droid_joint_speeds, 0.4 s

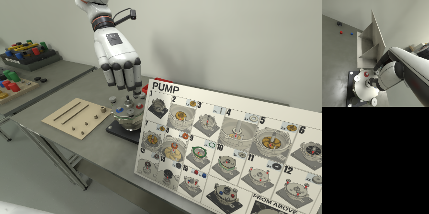R joints -8 26 93 -57 113 113, 542 -27 1050, 0 0 -100, -74 -68 -1, 16, tips 21 40 177, 21 93 178, 9 62 105, -14 57 93, -30 56 84. Torso joints 586. Camera 136 -216 1321, 76 17 -63, 18 -98 -5

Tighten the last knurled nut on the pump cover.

[-0.15, -0.31, 0.45, -0.03, -0.44, -0.14, 0.87, 0.000, 0.000, 0.000, 0.000, 0.000, 0.000, 0.000, 0.000, 0.000, 0.000, 0.000, 0.000, 0.000, 0.000, 0.000, 0.000]
